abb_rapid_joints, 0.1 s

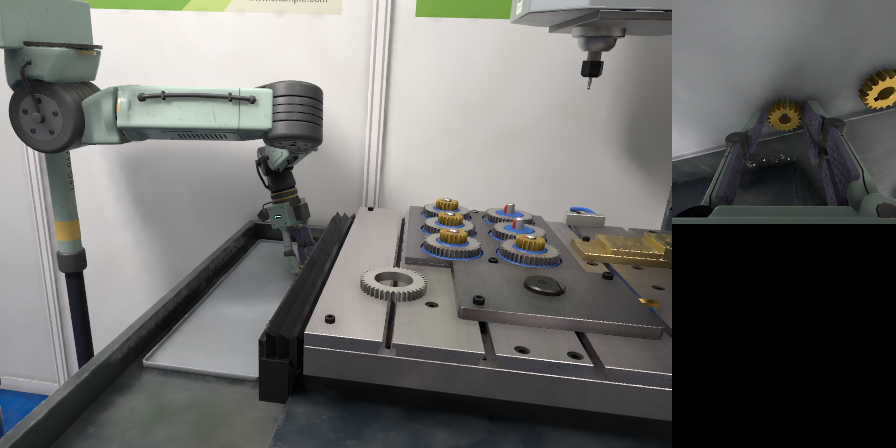R joints -3 94 -111 112 -107 83 -40, 539 344 670, 29 -11 -95, 36 93 0, 47. Torso joints 603. Base. Camera 774 -747 1111, -14 95 -29, 99 16 4
MoveAbsJ [-3.4,93.6,-110.6,112.4,-106.9,83.3,-40.1], vmax, fine, tool0;
g_MoveTo 46.8;
Set_torso [602.9];
Set_base [0.0,0.0,0.0];

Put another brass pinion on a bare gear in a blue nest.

MoveAbsJ [-3.2,93.5,-110.6,112.7,-107.2,83.1,-39.4], vmax, fine, tool0;
g_MoveTo 25.7;
